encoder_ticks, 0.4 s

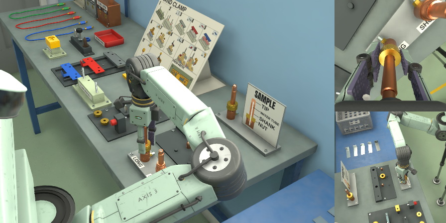R joints 11 110 -77 110 -67 94 -41, 522 325 935, 0 0 -100, -61 -79 0, 34. Torso joints 590. Base. Camera 283 -483 1633, 29 77 -57, 94 -35 1
2177,3302,1167,3297,1289,3120,1582,34,590,0,0,2048

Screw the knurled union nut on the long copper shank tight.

2178,3315,1158,3294,1298,3109,2181,0,590,0,0,2048
